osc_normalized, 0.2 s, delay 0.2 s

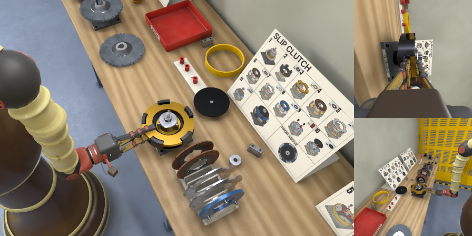R 569 -19 86, 92 39 -7, 6 2 100, 12. Base. Camera 609 -535 962, 5 53 -84, 99 -10 0

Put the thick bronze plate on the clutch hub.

[-0.005, 0.002, 0.013, 0.000, 0.000, 0.000, 0.60, 0.000, 0.000, 0.000]
